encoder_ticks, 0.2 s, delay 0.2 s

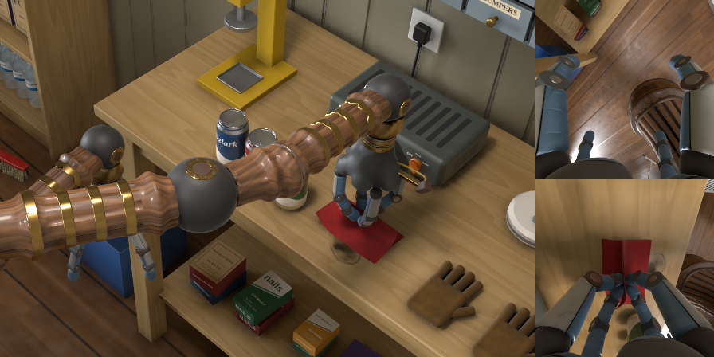R joints 34 85 -94 35 90 -87 -135, 873 -496 926, -6 0 -100, -72 70 4, 9, tips 0 -14 179, 15 1 179, 1 14 179, -13 -1 179. L joints -83 49 83 93 -49 -97 85, 580 -92 745, 0 0 -100, 0 -100 0, 195, tips 0 110 179, 110 0 179, 0 -110 179, -110 0 179. Torso joints 318. Camera -126 -1095 2199, 53 45 -72, 67 -74 4
2436,3018,983,2444,3071,1058,512,9,0,-14,179,15,1,179,1,14,179,-13,-1,179,1102,2607,2996,3107,1489,946,3017,195,0,110,179,110,0,179,0,-110,179,-110,0,179,318

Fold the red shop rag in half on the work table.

2453,3015,986,2480,3059,1090,531,50,0,-34,179,35,0,179,0,35,179,-35,0,179,1102,2607,2996,3107,1489,946,3016,195,0,110,179,110,0,179,0,-110,179,-110,0,179,318
